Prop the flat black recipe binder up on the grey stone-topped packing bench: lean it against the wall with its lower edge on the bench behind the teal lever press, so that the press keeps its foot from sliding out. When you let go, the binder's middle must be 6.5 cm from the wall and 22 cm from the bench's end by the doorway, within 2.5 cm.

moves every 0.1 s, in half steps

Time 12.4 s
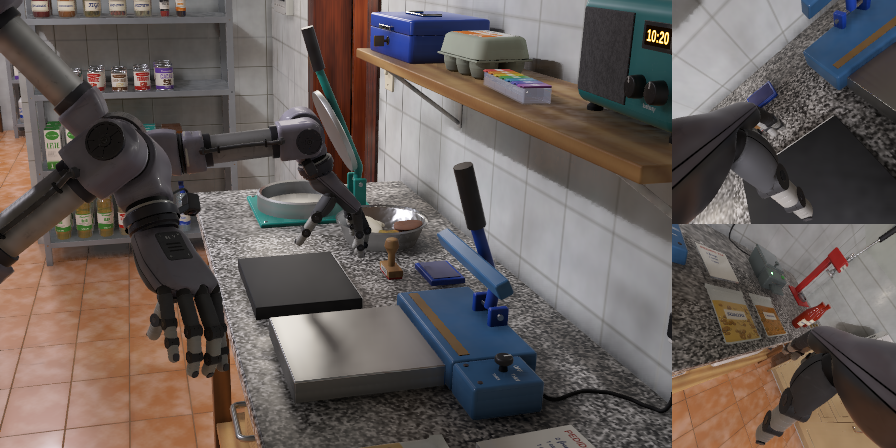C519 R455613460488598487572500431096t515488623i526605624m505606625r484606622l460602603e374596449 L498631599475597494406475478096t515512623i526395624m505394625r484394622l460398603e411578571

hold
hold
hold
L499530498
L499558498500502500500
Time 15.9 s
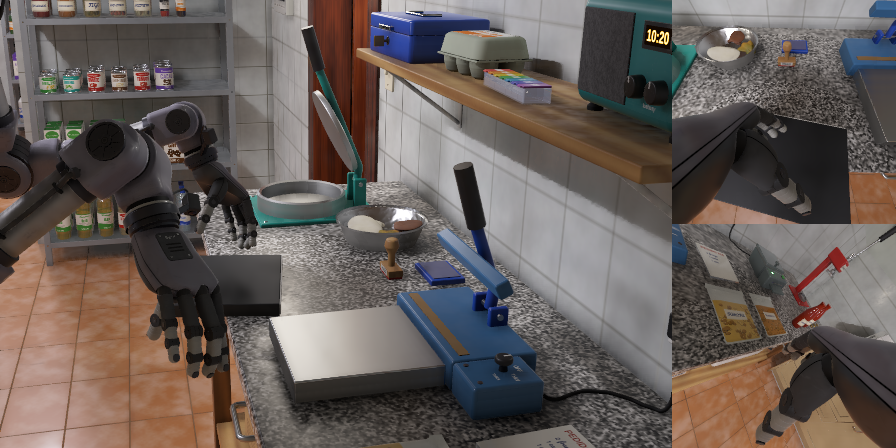C519 R455613460488598487572500431096t515488623i526605624m505606625r484606622l460602603e374596449 L448627602497579439426457448094t515508624i525399626m505397625r484398622l461400604e356593592

L450488519466456500500t500497501i500502501m500501500r500503500
L450492517466456500500t500489502i500506501m500503500r500503500l500502501
L452496513466456500500t500499500i500502500m500503500
L453500510466456500500t500497501i500501500m500502500r500503500l501502501
L453506507466456500500t500486502i500506501m500505501
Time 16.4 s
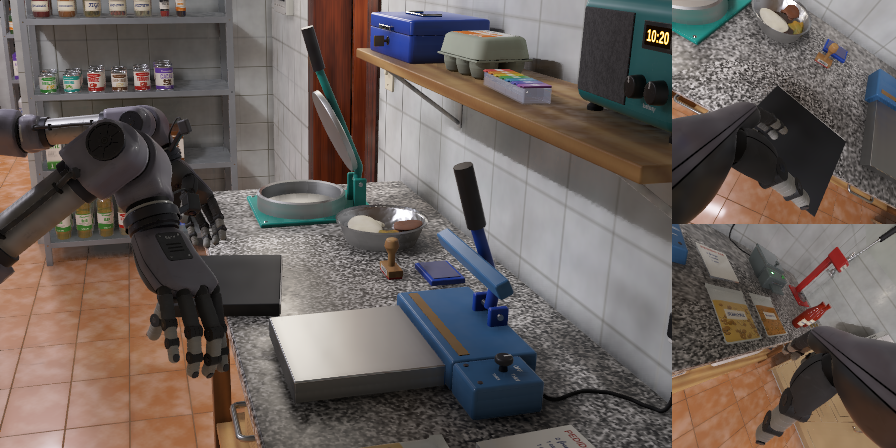C519 R455613460488598487572500431096t515488623i526605624m505606625r484606622l460602603e374596449 L436624604525557422449439439086t515503626i525403626m505401625r485402622l462404606e332580611

L451510504464456499500t500503499i500501499m500503500r500503500l500502501
L453514500464456499500t500503498i500501499m500504500r500503500l501502501
L453518497466456500500t500507497i500499498m500504499r500504500l501503501
L455522493466456500500i500502500m500503500l501503501
L456526490467456499500t500497499i500504500m500504500r500504500l501503501
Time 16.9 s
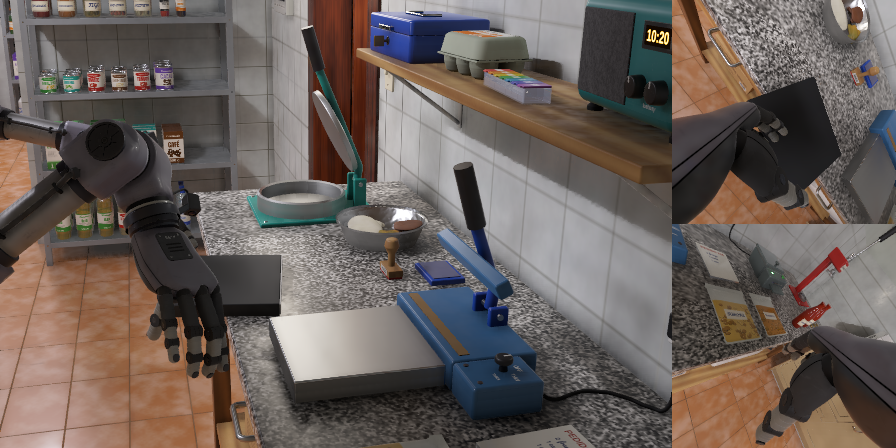C519 R455613460488598487572500431096t515488623i526605624m505606625r484606622l460602603e374596449 L426628604556532424473420446080t515502624i525407625m505407625r485407622l462408608e314567616

L457530489466456500500t500495500i500504500
L461530487467458502500t500490501i500506500m500503500r500504500l501503501
L468534486468458501500t500498500i500501500m500501500r500501500
L475538486467456499500t500497500i500503500m500504500r500504500l501504501
L482540486466456500500t500494500i500504500m500502500
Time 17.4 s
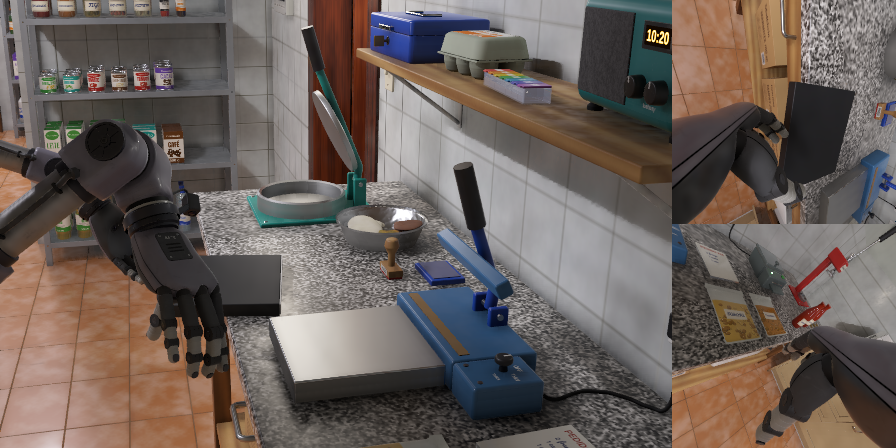C519 R455613460488598487572500431096t515488623i526605624m505606625r484606622l460602603e374596449 L418636601583512446491406466069t515495624i524412625m505411625r485411622l463412609e304568602

L486542488467458502500t501483500i499510500m500505500r500505500l501503500
L492548489467458502500t500499500i500502500m500502500r500502500
L501550487468458501500t500498500i500502500m500502500r500504500l501503500
L505552486468456501500t499505500i500499500m500503500
L508550487468460501500r500502500
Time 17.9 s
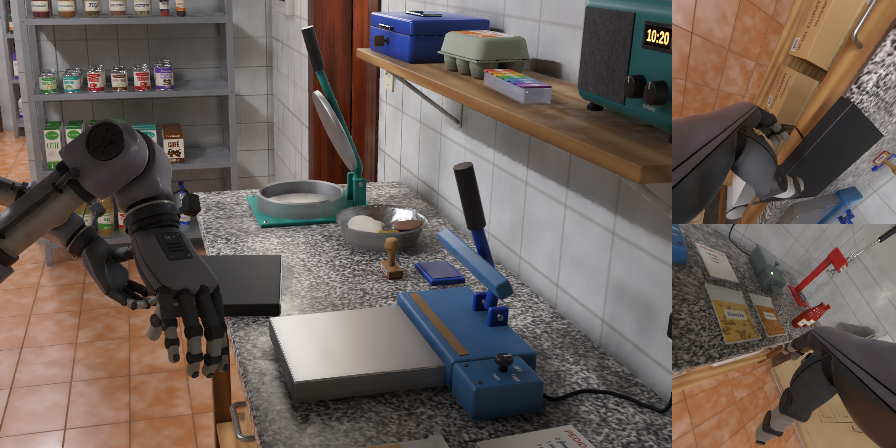C519 R455613460488598487572499431096t515488623i526605624m505606625r484606622l460602603e374596449 L418649599598501480500400494058t515489625i524417625m505415625r486417622l464416609e305577583

L506532491480476500500
hold
L500502503
L500500503501500502500
hold
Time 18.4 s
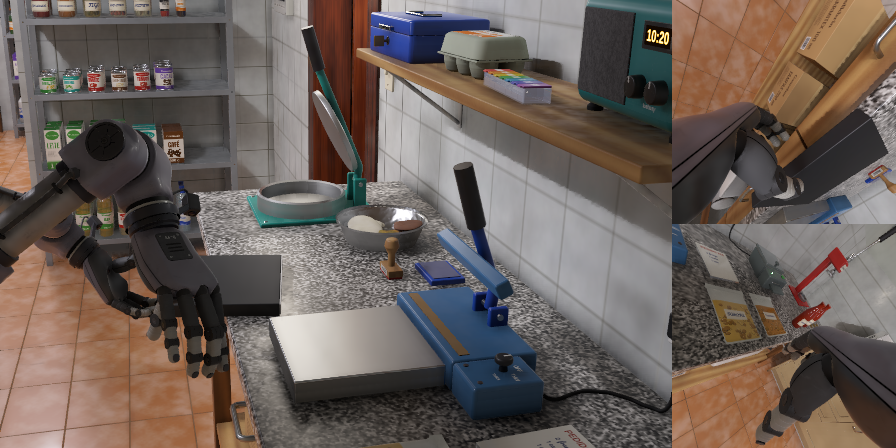C519 R455613460488598487572500431096t515488623i526605624m505606625r484606622l460602603e374596449 L418651599599500488500400500058t515489625i524417625m505417625r486417622l464417609e307580578

hold
L527500503t500499500i500502500m500502500r500502500l500502500
L556500506t500496500i500504500m500505500r500505500l501504500
L574498506i500505500m500505500l501505500
L571500505t500495500i499506500m500506500r501506500l501505500
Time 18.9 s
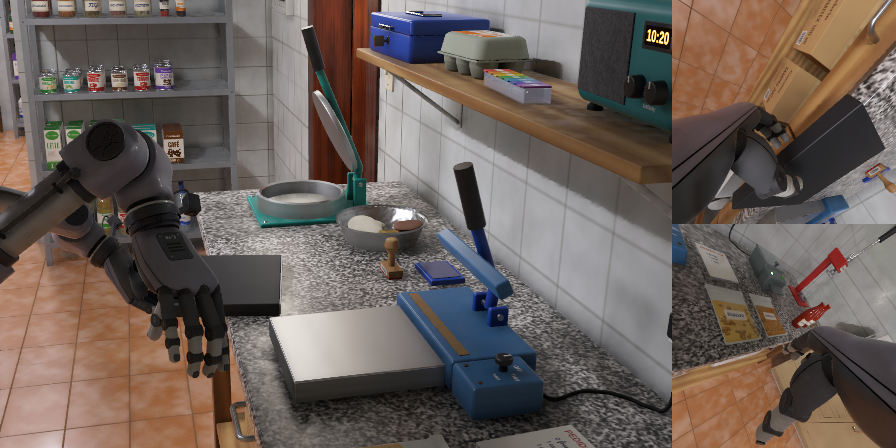C519 R455613460488598487572499431096t515488623i526605624m505606625r484606622l460602603e374596449 L429651600599500487500400500050t515486625i523421625m505421625r486421622l465421609e314585577

L565500507500502500500t500493500i499508500m500507500r501507500l501507500
L562500507t500491500i499509500m500509500r501509500l502509500
L541500505t500489500i499510500m500511500r501511500l502510500
L518500501t500489500i499511500m500511500r501511500l502511500
Lt500488500i499511500m500512500r501511500l502511500
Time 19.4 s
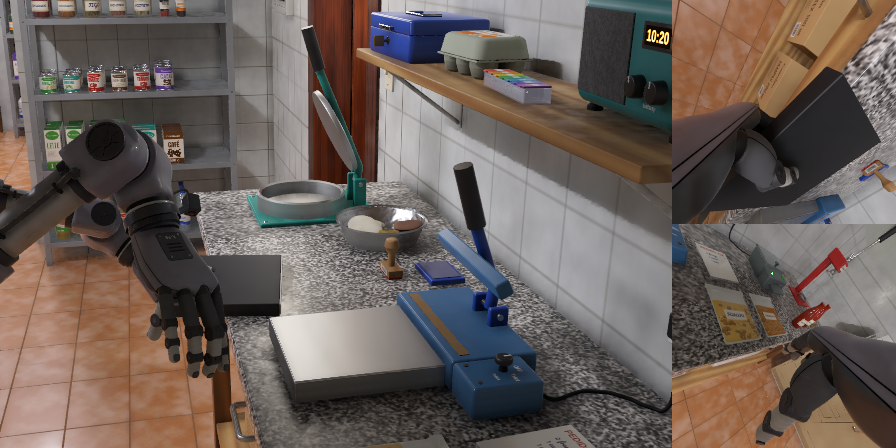C519 R455613460488598487572499431096t515488623i526605624m505606625r484606622l460602603e374596449 L440651601599500487500400500023t515473625i522435626m505435626r488435622l468435609e325590576

Lt500488500i499506500m500505500r500505500l501505500
Lt501493497i500504498m500502498r500502499l500501500
Lt503477490i499511495m500505496r500505498l500502500
Lt504465483i499519492m500510495r500506498l500503499
Lt505462482i498521492
L498500501t505462482m500512495l500504499
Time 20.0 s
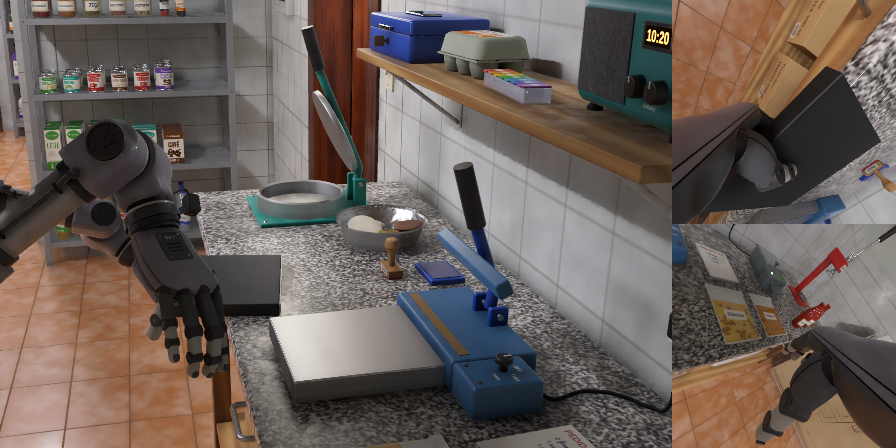C519 R455613460488598487572499431096t515488623i526605624m505606625r484606622l460602603e374596449 L440651601599500487500400500018t515470624i522437625m505437625r488437622l469437609e325590576

Li498521492r500506498l500502500
Ll500502500
Ll500502500
L498500501m500511496l500503499
hold
L497480502500502500500
L495444504503508498500l499502500
L495418506507516492500
L495416511511524487500i498522491l499501500
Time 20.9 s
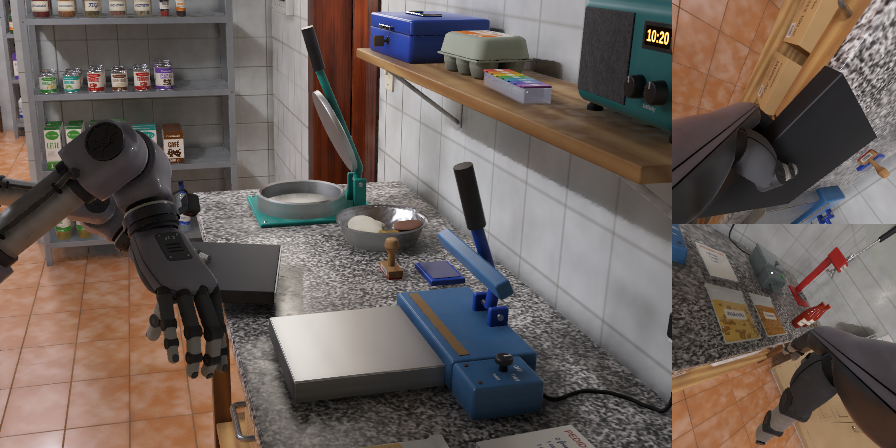C519 R455613460488598487572500431096t515488623i526605624m505606625r484606622l460602603e374596449 L439644601598500483499400498018t515470624i522437625m505437625r488438622l469438609e320587580

L492426513514530485500l499502500
L488440514515532484500l499502500
L485456516515532484500l499501500
L484468519515532484500l499502500
L483476520514532485500m500511495l499502500
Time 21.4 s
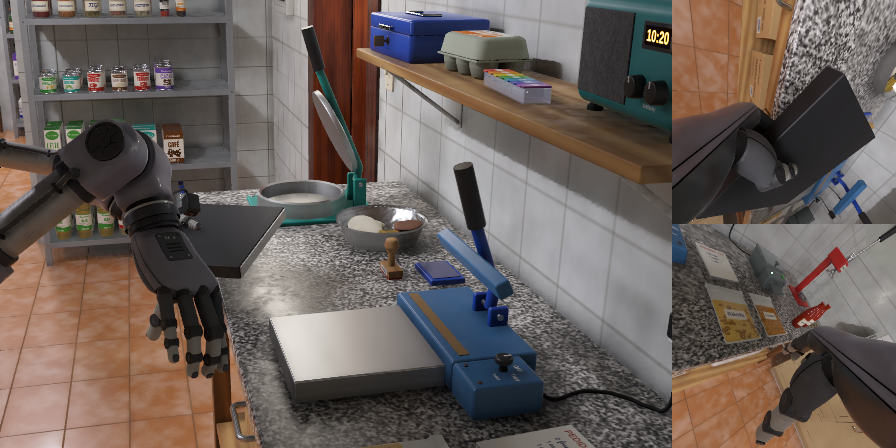C519 R455613460488598487572500431096t515488623i526605624m505606625r484606622l460602603e374596449 L435628604588492454484402486018t515470624i522437625m505437625r488438622l469439609e314575604

L483480520514532485500l499502500
L484480522515532487500l499502499
L482480523515532487500l499502499
L482480523515532487500l498502500
L483480520514532485500l498500500
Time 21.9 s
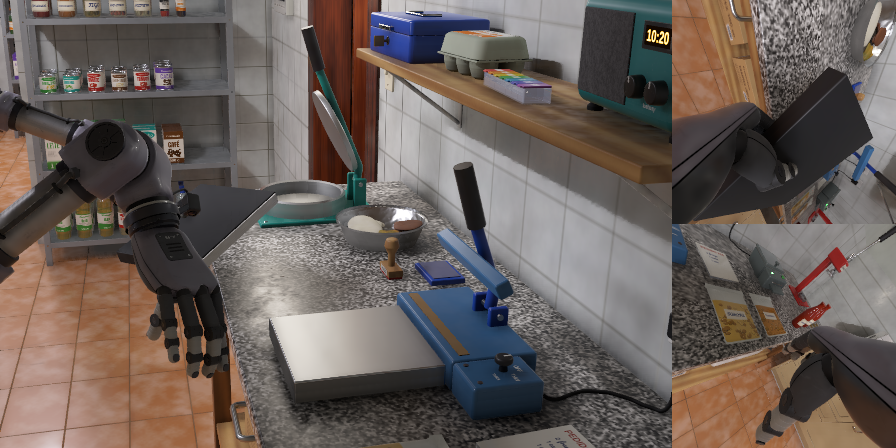C519 R455613460488598487572500431096t515488623i526605624m505606625r484606622l460602603e374596449 L429623609571491430468407480018t515470624i522437625m505437625r488438621l469440609e318559626

L484478519514534485500l498500500
L484478519514532485500l498501500
L484478519514532485500l498501500
L484478519514532485500l498501500
L484478519514532485500l498501500
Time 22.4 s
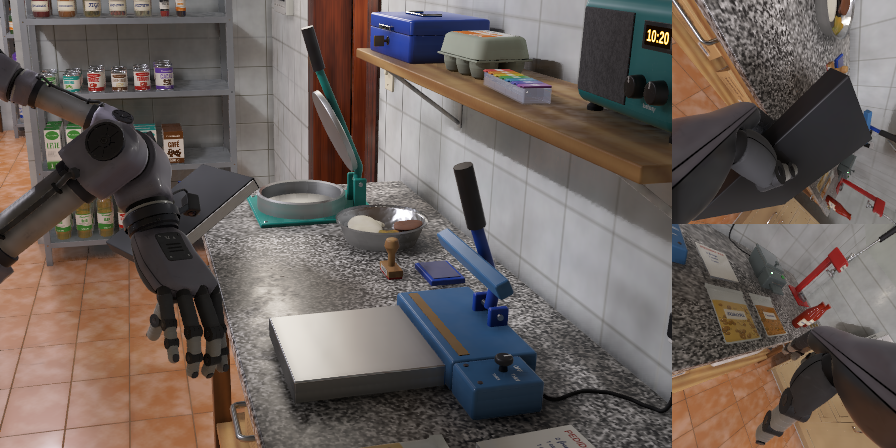C519 R455613460488598487572500431096t515488623i526605624m505606625r484606622l460602603e374596449 L424618612549494413452415479018t515470624i522437625m505437625r488438621l469439609e325550636

L484478519514532485500l498501500
L484478519515532487500m500510496l497501500
L483478520515532487500l497501500
L483478517512530486500l497501500
L483478517512530486500l497501500
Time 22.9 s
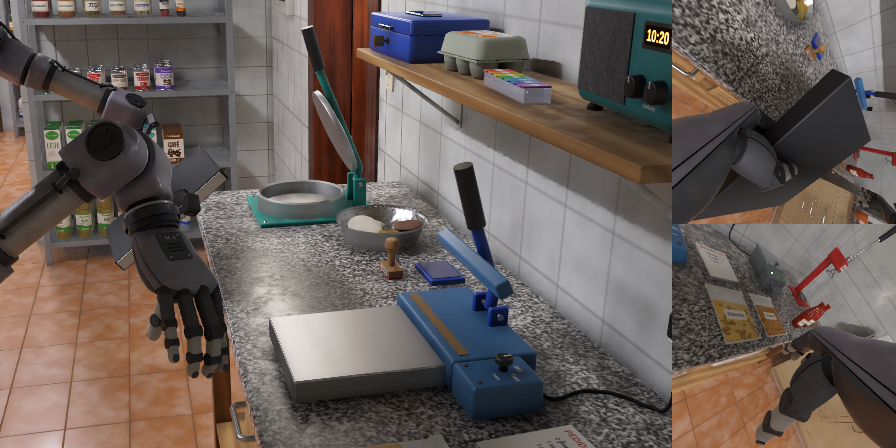C519 R455613460488598487572500431096t515488623i526605624m505606625r484606622l460602603e374596449 L418613617519504402435425485018t515470624i522437625m505437625r488438621l469439609e329545641

L485478516513532488500l497501500
L483476517515532487500l497501500
L487482512510524490500l497501500
L493490508504512495500l497501500
Ll497501500
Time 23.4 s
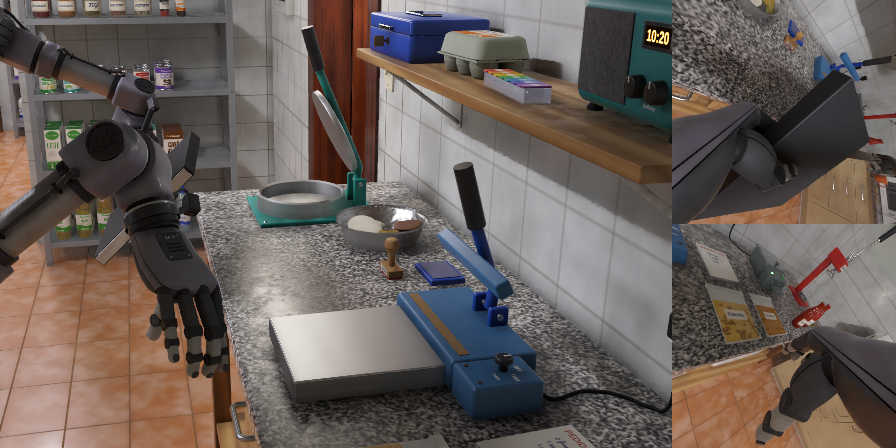C519 R455613460488598487572500431096t515488623i526605624m505606625r484606622l460602603e374596449 L414609621498514401426433492018t515470624i522437625m505437625r488438621l469439609e333541644

Ll497501500
Ll497501500
L500498500497500500500l496501500 B500502500
Ll496501500 B502505500
Ll496501500 B504510499
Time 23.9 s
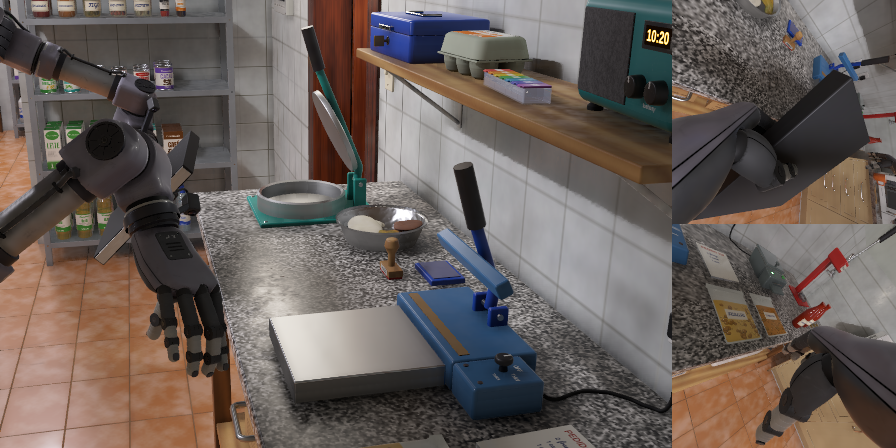C519 R455613461488598487572500431096t515488623i526605624m505606625r484606622l460602603e374596450 L414609622497513401426433493018t515470624i522437625m505437625r488438621l469439609e333541644

Ll496501500 B506516499
Ll496501500 B508522498
Ll496501500 B510526498
Ll496501500 B512531498
Ll496501500 B514536498
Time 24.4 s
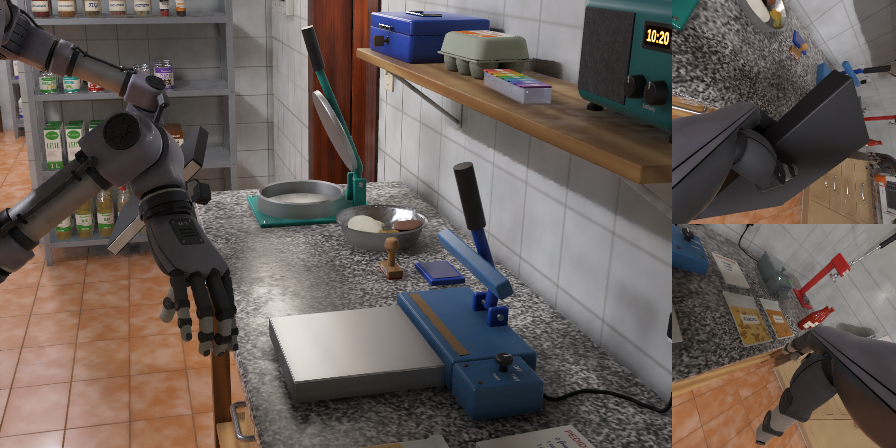C519 R457613473488598487572499430096t515488623i526605624m505606625r484606622l460602603e375596462 L416609633497513401426433494018t515470624i522437625m505437625r488438621l469439609e335541657

Ll496501500 B516541497
Ll496501500 B518545496
Ll496501500 B519549496
L501498502l496501500 B521553496
B522557496
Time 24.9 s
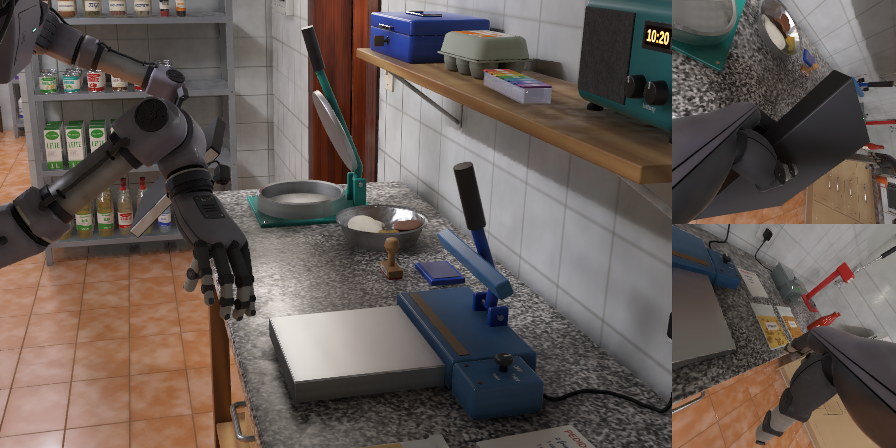C519 R460613497488598487571499429096t515488623i526605624m505606625r484606622l460602603e378596488 L421609659495513401426433495018t515470624i522437625m505437625r488438621l469439609e341541683

B523559496
B525563495
B525564495
B527568495
B527570495
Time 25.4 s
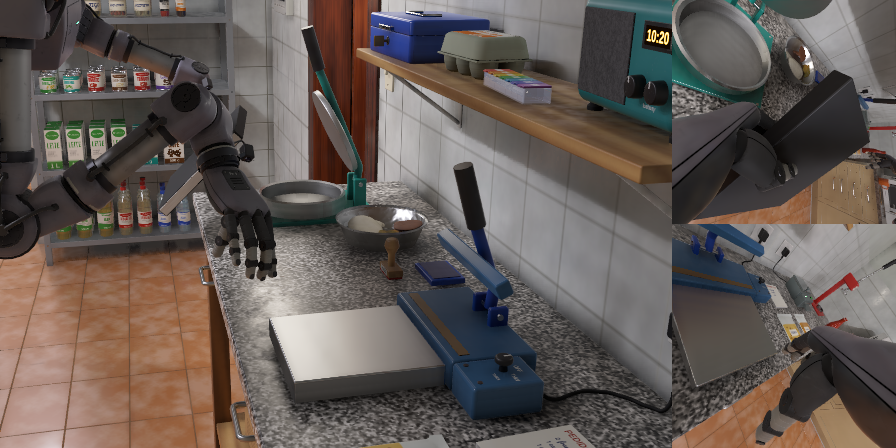C519 R465613535488598488569500428096t515488623i526605624m505606625r484606622l460602603e383596523 L430609697493513401426433496018t515470624i522437625m505437625r488438621l469439609e349541719

B527569495
B527570495
B528570495
B528572495
B527570495
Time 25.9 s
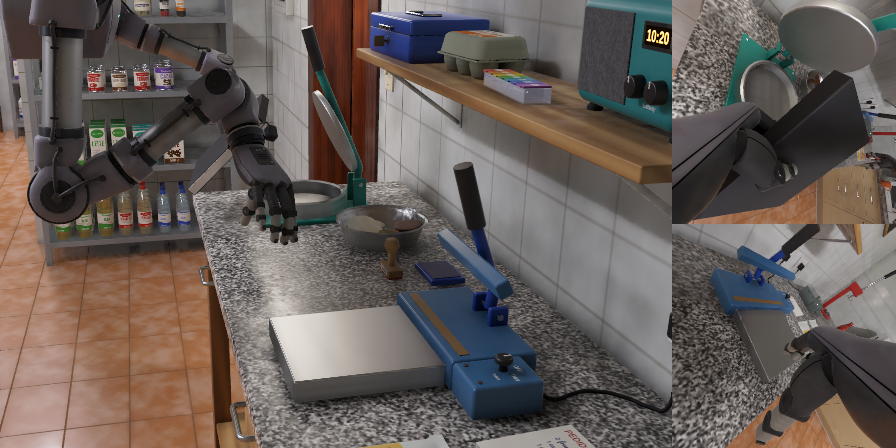C519 R471613569488598488568500427096t515488623i526605624m505606625r484606622l460602603e389596562 L438609732492513401426433497018t515470624i522437625m505437625r488438621l469439609e358541759

B527570495
B527568495
B527568495
B526565495
B525563495
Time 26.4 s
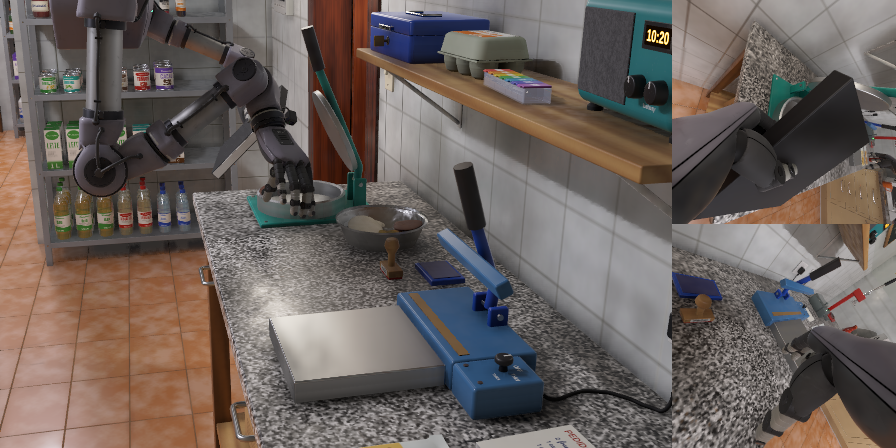C519 R478613609487598488567500425096t515488623i526605624m505606625r484606622l460602603e395596600 L449609772490513401425433499018t515470624i522437625m505437625r488438621l469439609e369541797

B523558495
B521555496
B520552496
B519549497
B517544497
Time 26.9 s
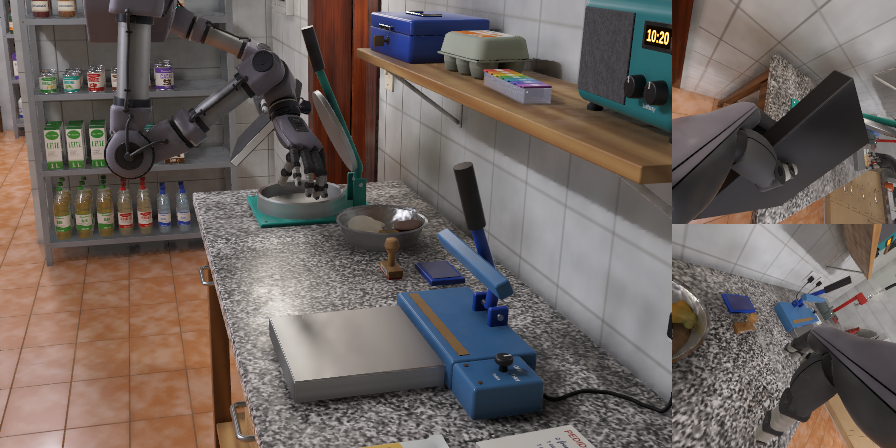C519 R483613635487598488566500425096t515488623i526605624m505606625r484606622l460602603e401596630 L456609798488513402425433500018t515470624i522437625m505437625r488438621l469439609e377541828

B516540497
B514535497
B512531498
B510526498
B508521498
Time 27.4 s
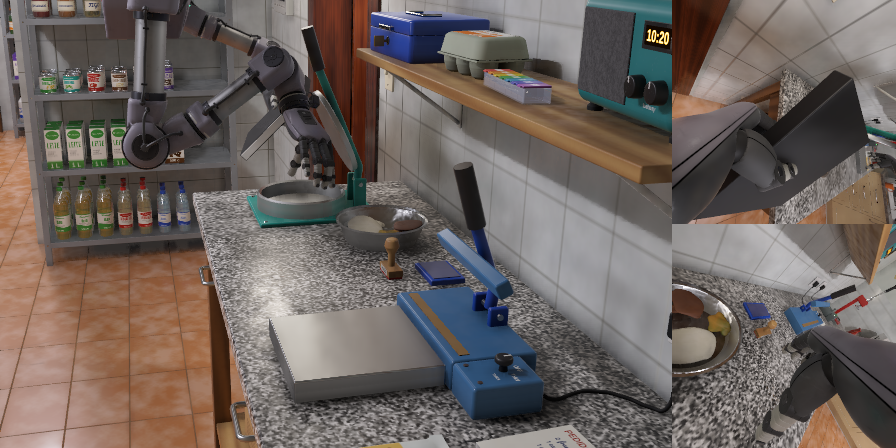C519 R487613653487598488565500424096t515488623i526605624m505606625r484606622l460602603e405596649 L462609817487513402426433501018t515470624i522437625m505437625r488438621l469439609e383541847

B506515499
B504509500
B501504500
hold
hold
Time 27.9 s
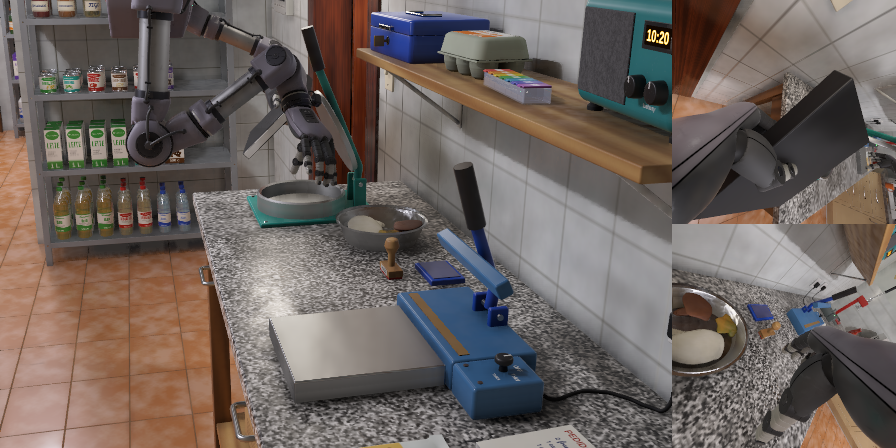C519 R488613657487598488565500424096t515488623i526605624m505606625r484606622l460602603e406596654 L463609821487513402426433501018t515470624i522437625m505437625r488438621l469439609e384541851

hold
hold
hold
L539498489498496494500
L579498476496492488500
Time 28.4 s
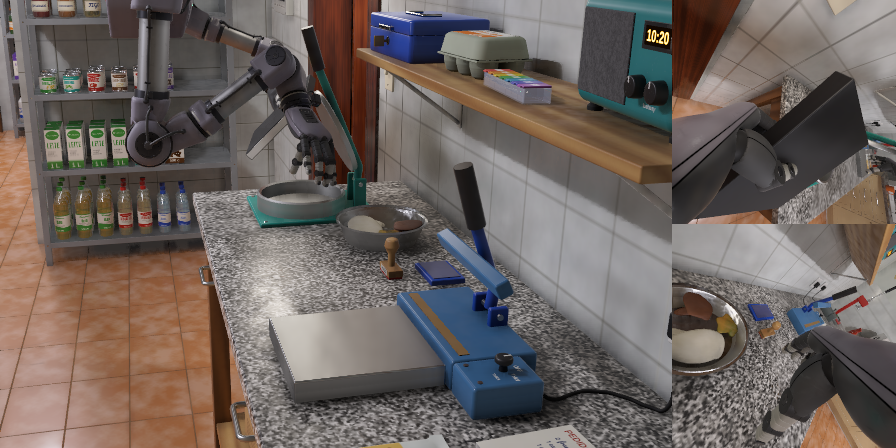C519 R488613657487598488565500424096t515488623i526605624m505606625r484606622l460602603e406596654 L468609820489513401424435500018t515470624i522437625m505437625r488438621l469439609e384544850

L602496467494490485500
L602496470494488485500i498523490m500509497r500504499l500501500
L600496471494488485500
L602496470494488485500
L602496467495488484500
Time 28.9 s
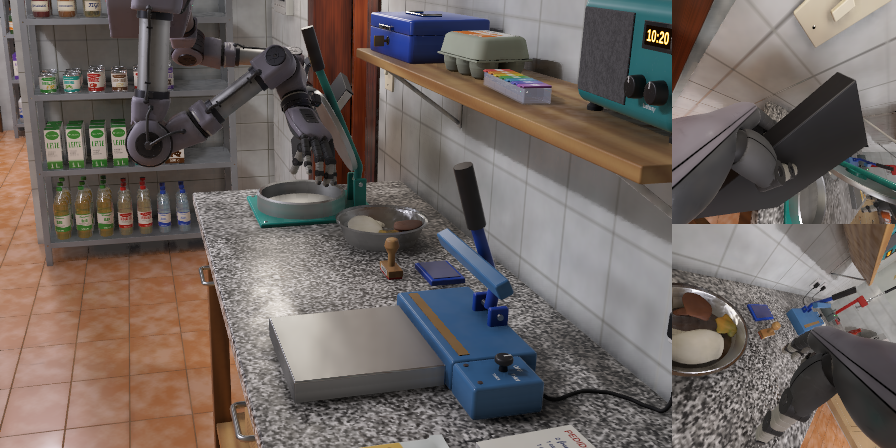C519 R488613657487598488565499424096t515488623i526605624m505606625r484606622l460602603e406596654 L494609812500510400416446495018t515470624i522437625m505437625r488438621l469439609e395567838

L598496465495488484500
L592498460495490486500
L586500455495492489500
L578500448496492491500
L571502438497492490500
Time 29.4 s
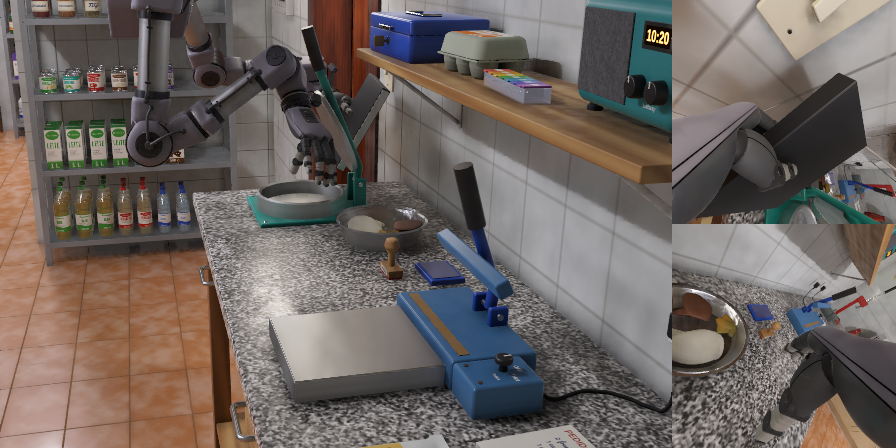C519 R488613657487598488565499424096t515488623i526605624m505606625r484606622l460602603e406596654 L517609800508506401411455490018t515470624i522437625m505437625r488438621l469439609e412580822

L561504431497494492500
L556504424498496494500
L547506419
L541508410499498498500
L535508402
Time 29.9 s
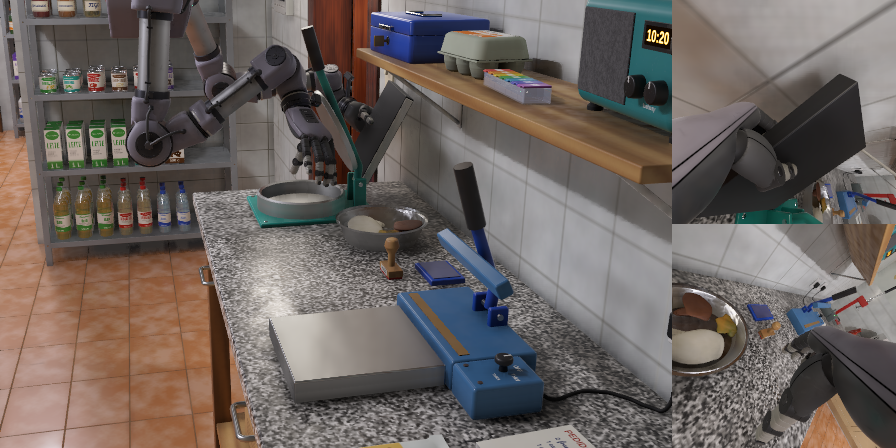C519 R488613657487598488565499424096t515488623i526605624m505606625r484606622l460602603e406596654 L529611778511505401410459488018t515470624i522437625m505437625r488438621l469439609e422588804

L534508401
L531510403
L530512406
L528516410498500501500
L525516419498500504500
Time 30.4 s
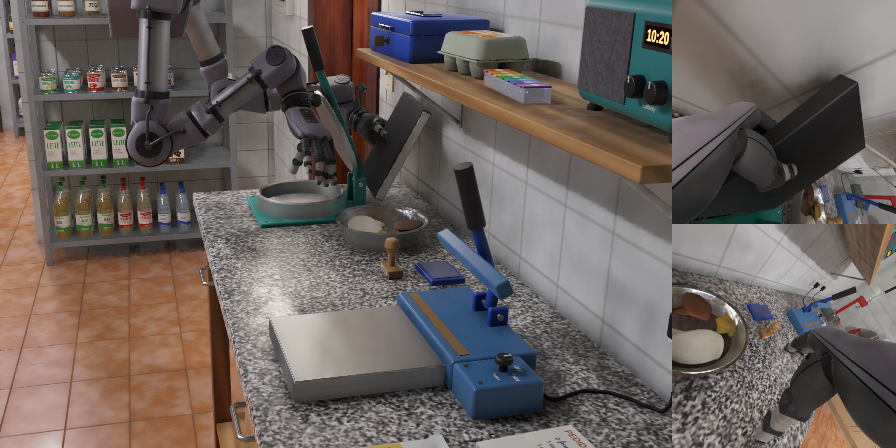C519 R488613657487598488565499424096t515488623i526605624m505606625r484606622l460602603e406596654 L537615753511505401410458488018t515470624i522437625m505437625r488438621l469439609e429591783

L516512451
L505502484
hold
hold
hold
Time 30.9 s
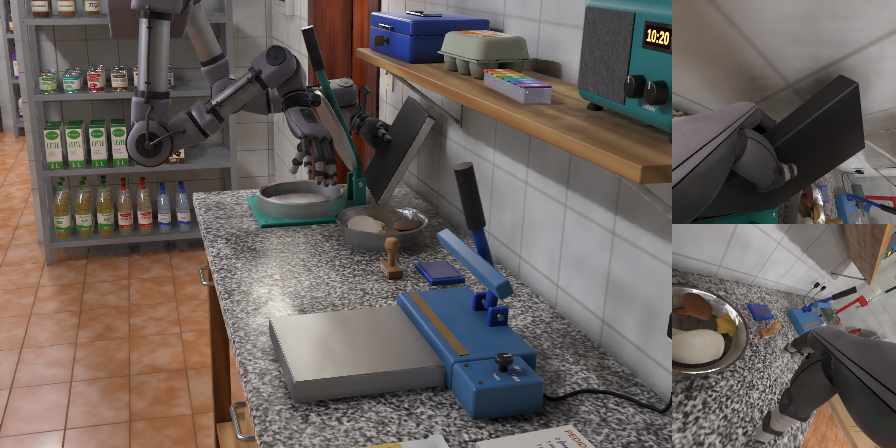C519 R488613657487598488565499424096t515488623i526605624m505606625r484606622l460602603e406596654 L538616749511505401411457488018t515470624i522437625m505437625r488438621l469439609e431591778

Lt506463483l500502500
L503498500
hold
hold
Lr500503499l500502499
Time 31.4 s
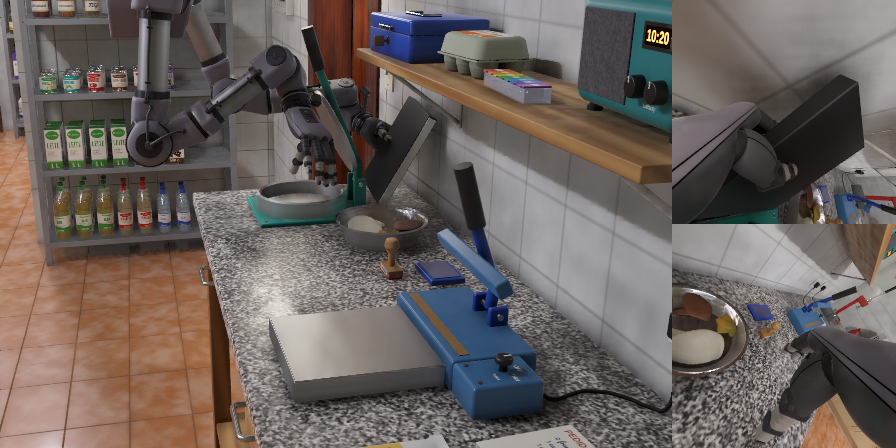C519 R488613657487598488565500424096t515488623i526605624m505606625r484606622l460602603e406596654 L539616749511505401411457488018t515470624i522437625m505437625r488438621l469440609e431591777

hold
L502498499
L500506500496496501500l499500500
L498520501490492503500
L494532502485492503500
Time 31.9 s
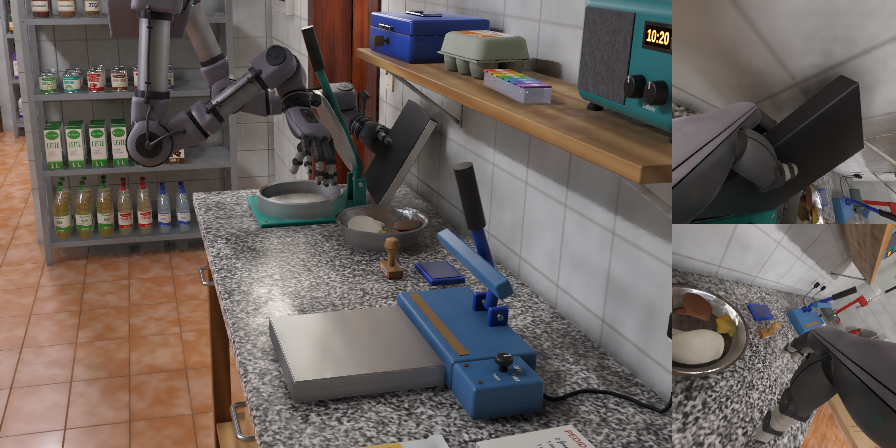C519 R488613657487598488565500424096t515488623i526605624m505606625r484606622l460602603e406596654 L538619749514501401412455487018t515470624i522437625m505437625r488438621l469440609e430591777

L494534502486492505500
L497530502489492505500
L498524501493496508500
L500518500496498508500
L500508500497500510500
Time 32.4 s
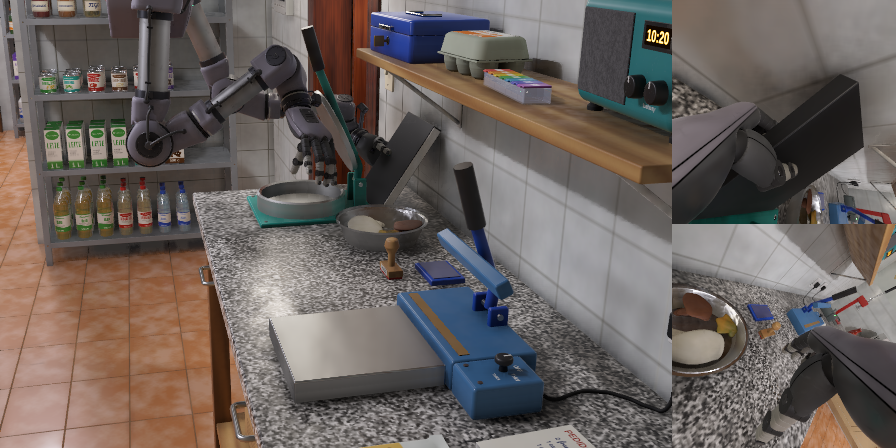C519 R488613657487598488565499424096t515488623i526605624m505606625r484606622l460602603e406596654 L538625750519496402415449486018t515470624i522437625m505437625r488438621l469440609e430591778

L497508500497500512500
L494508499497500512500
L494508499498500511500t502480494i499512496m500505499r500502500l500501500
L494508499t501500500i500500501m500501500r500501500l500501500
L496508498t500501500i500499500m500500499r500500499l500501500
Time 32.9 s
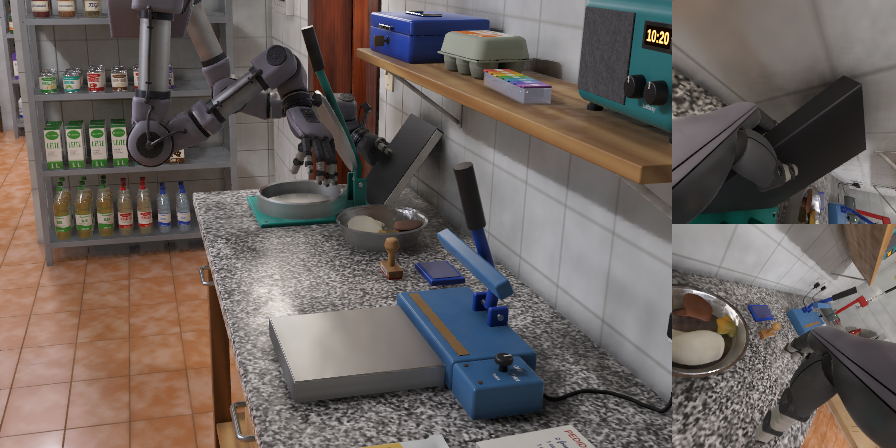C519 R488613657487598488565499424096t515488623i526605624m505606625r484606622l460602603e406596654 L539626750519496402419443486021t515472625i522436626m505436626r488437621l469438609e431591778

L496508498m500499500r500500499l500500499
L496506498t500500499i500500499r500499500l500499500
Lt500501500i500500499m500499500r500499500l500498500
L497504500t500505500i500496500m500496500r500495500l499495500
Lt500508500i501492499m500491499r499492500l498490500
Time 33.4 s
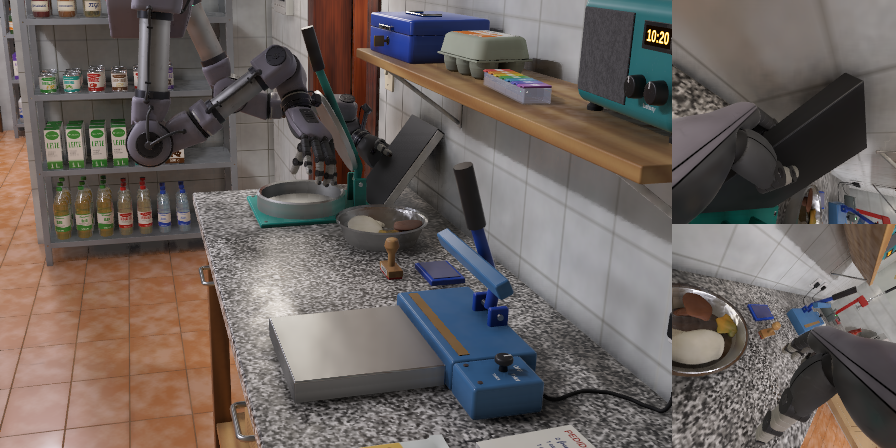C519 R488613657487598488565500424096t515488623i526605624m505606625r484606622l460602603e406596654 L539627750519496402419443487027t515475624i522433626m505433625r487433621l468435609e432591778

Lt500509500i501489500m500489500r499488501l498489500
Lt500509500i501489500m500489500r499488501l498489500
Lt500508500i501492500m500492500r499490500l498492500
Lm500496500r500496500l499494500
L497500500l499496500
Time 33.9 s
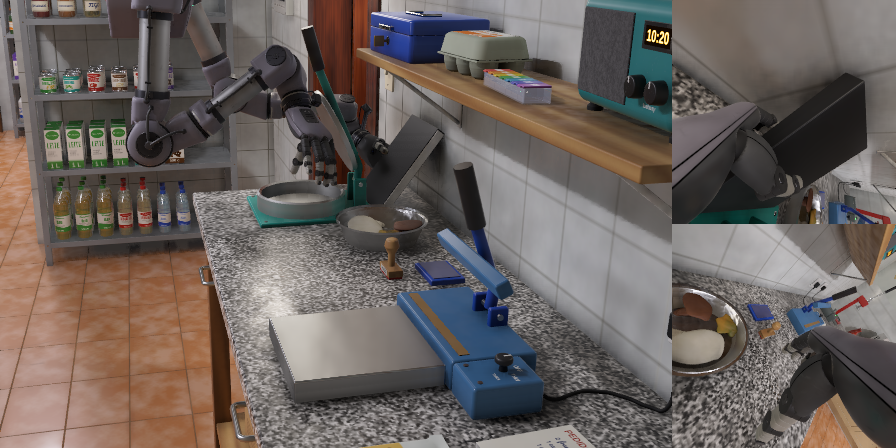C519 R488613657487598488565499424096t515488623i526605624m505606625r484606622l460602603e406596654 L539627750519496402419443487051t515486624i523420625m505420625r486419622l465421609e432591778

Lt500501500
hold
hold
L492500533
L484498566
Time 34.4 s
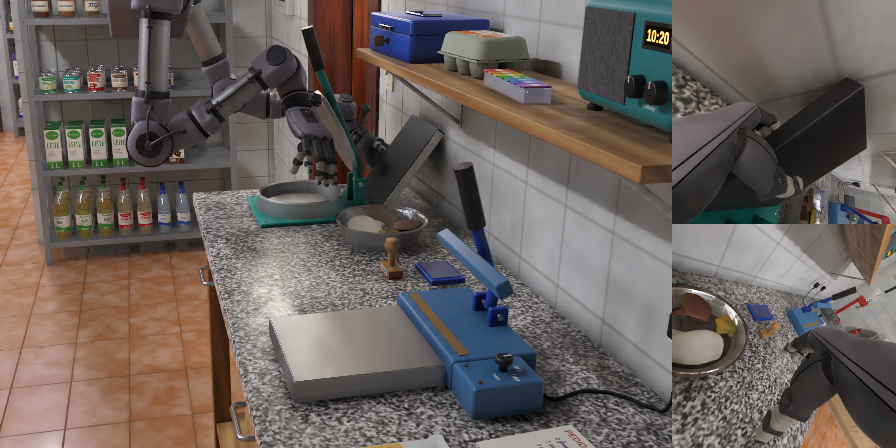C519 R488613656487598488565499424096t515488623i526605624m505606625r484606622l460602603e406596654 L537627754519496402419442487053t515487624i524420625m505420625r486420622l465419609e431591779

L478496585
L476492582t500501500i500499500m500498500r500498500l500498500
L464488576
L450482577
L436476575t500504500i500496500m500496500r500496500l499497500
